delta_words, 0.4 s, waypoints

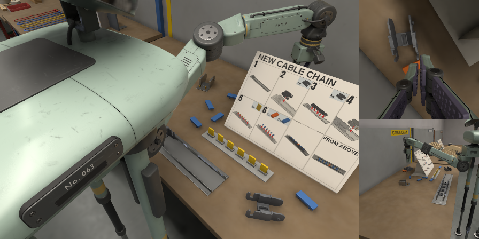R 435 506 762, 1 100 0, -99 1 -13, 2. Base. Camera 643, -2 67 74, 100 4 0

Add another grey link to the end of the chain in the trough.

R right 11 up 5 near 6 ccw 2 open 38 B500500500
